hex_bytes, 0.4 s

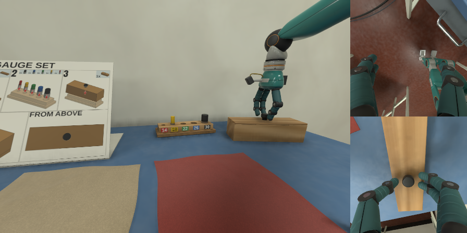R 326 111 482, 0 100 1, 6 -1 100, 41, tips 0 -30 145, 12 29 146, -12 28 146. L -392 147 -219, 0 100 0, 70 0 72, 126, tips 0 75 145, 12 -74 147, -12 -74 147. Base. Head -46 14. Camera 1064, 0 25 97, 100 0 0

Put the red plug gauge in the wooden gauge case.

800800800800800800C6D8008457FF8007AF8008007BE7FF800800800800800800000800800800800800800800800800800800800800800
